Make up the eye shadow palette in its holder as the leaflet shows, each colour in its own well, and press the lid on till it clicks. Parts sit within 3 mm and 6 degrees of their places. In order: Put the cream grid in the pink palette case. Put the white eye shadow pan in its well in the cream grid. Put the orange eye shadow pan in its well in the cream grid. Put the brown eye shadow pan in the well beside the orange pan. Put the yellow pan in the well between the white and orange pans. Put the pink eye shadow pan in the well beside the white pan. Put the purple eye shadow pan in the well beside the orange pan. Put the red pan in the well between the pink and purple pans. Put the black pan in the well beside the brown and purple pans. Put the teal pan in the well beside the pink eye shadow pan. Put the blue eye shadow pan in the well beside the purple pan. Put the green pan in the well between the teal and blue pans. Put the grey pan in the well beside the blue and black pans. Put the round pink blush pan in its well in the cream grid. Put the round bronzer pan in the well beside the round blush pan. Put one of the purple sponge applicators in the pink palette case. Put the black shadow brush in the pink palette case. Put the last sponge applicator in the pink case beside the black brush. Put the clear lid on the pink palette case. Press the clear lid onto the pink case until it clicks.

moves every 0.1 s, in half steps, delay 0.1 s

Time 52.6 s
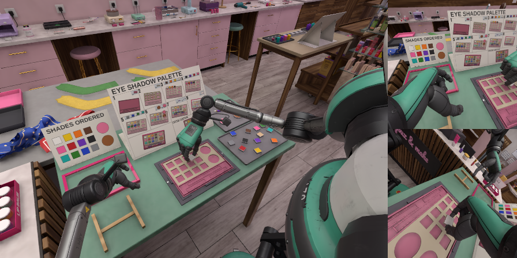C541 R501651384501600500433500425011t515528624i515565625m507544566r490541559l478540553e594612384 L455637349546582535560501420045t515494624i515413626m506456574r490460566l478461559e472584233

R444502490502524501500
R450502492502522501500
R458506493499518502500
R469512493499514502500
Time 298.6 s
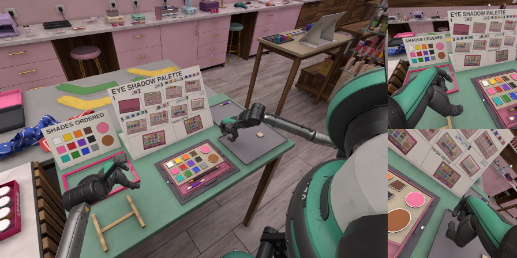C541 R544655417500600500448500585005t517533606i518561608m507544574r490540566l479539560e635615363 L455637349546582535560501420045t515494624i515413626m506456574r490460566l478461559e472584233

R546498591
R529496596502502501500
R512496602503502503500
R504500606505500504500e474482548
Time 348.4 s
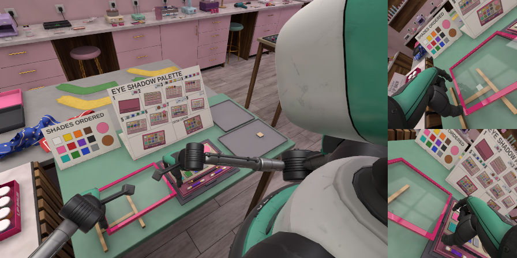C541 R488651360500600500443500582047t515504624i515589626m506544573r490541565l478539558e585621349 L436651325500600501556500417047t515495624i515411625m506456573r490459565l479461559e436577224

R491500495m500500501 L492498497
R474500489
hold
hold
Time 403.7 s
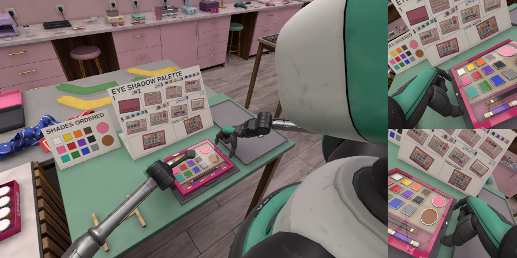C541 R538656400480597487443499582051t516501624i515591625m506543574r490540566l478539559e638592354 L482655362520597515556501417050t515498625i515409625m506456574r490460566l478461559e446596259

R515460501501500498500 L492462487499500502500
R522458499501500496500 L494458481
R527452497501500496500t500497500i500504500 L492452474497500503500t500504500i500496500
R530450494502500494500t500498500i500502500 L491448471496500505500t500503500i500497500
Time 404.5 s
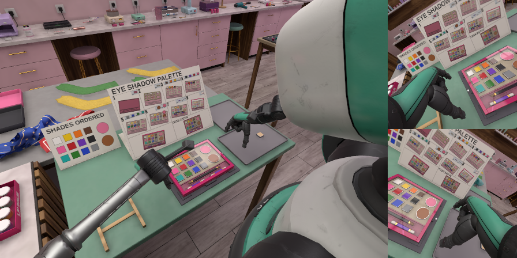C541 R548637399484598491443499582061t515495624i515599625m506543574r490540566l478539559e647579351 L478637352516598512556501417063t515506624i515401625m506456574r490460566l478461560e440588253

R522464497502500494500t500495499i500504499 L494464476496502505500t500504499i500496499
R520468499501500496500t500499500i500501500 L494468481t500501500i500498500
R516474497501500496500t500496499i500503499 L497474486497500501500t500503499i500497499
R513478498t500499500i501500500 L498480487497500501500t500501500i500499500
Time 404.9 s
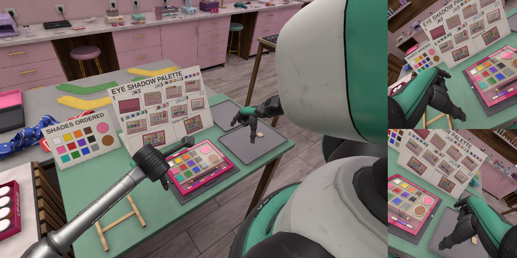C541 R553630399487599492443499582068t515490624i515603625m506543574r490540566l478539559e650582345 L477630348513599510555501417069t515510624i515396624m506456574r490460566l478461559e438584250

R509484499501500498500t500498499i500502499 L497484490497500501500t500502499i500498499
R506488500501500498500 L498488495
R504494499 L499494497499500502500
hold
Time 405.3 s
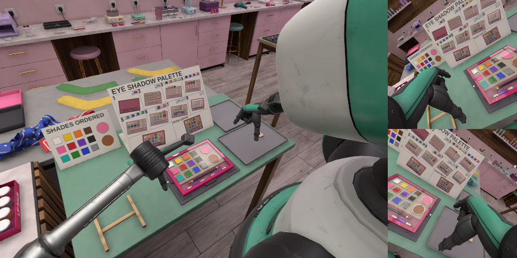C541 R555627398489599493443499582069t515489623i515602625m506543574r490540566l478539559e650583344 L477626346512599509556501417072t515512623i515395624m506456574r490460566l478461559e437582249

hold
hold
hold
hold
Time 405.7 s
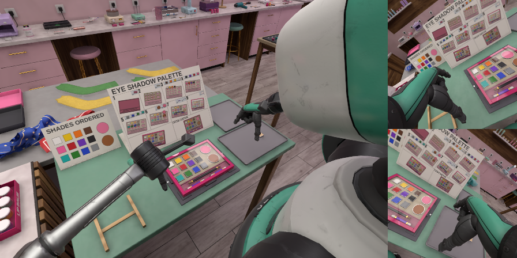C541 R555627398489599493443500582069t515488623i515602625m506543574r490540566l478539559e650583343 L477626345512599509556501417072t515512623i515395624m506456574r490460566l478461559e437582249

hold
hold
hold
hold
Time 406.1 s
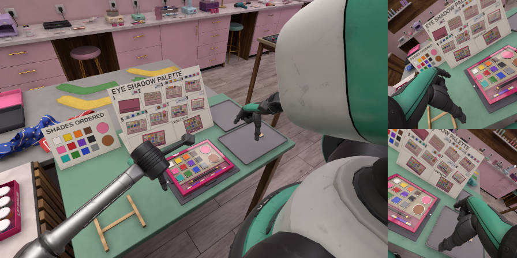C541 R555627398489599493443500582069t515488623i515602625m506543574r490540566l478539559e650583343 L477626345512599509556501417072t515512623i515395624m506456574r490460566l478461559e437582249

hold
hold
hold
hold
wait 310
done
